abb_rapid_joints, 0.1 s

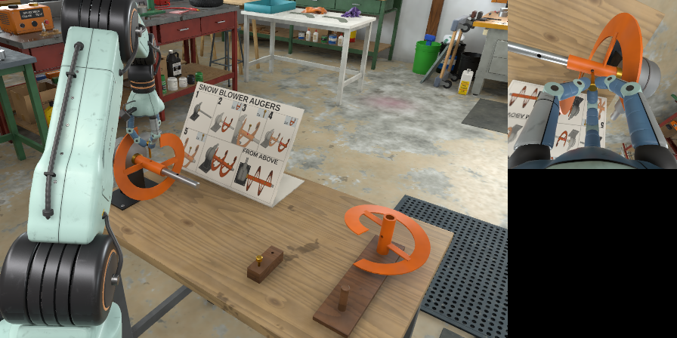R joints -48 32 77 -6 63 -33, 384 432 209, 1 4 -100, 12 99 4, 9, tips 0 -12 146, 11 6 145, -11 6 146. Torso joints 255. Base. Camera -154 -451 694, 64 59 -49, 68 -73 2
MoveAbsJ [-47.8,31.8,76.9,-6.0,63.2,-33.2], vmax, fine, tool0;
g_MoveTo 9.0;
Set_thumb [0.0,-12.0,146.0];
Set_index [11.5,6.4,145.5];
Set_middle [-10.7,6.2,146.1];
Set_torso [255.0];
Set_base [0.0,0.0,0.0];

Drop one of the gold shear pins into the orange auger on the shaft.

MoveAbsJ [-47.7,31.8,78.0,-6.2,61.6,-33.6], vmax, fine, tool0;
g_MoveTo 0.0;
Set_thumb [0.0,0.6,139.6];
Set_index [-1.6,-1.4,137.5];
Set_middle [4.3,-2.9,137.1];
Set_base [-0.1,0.1,0.0];
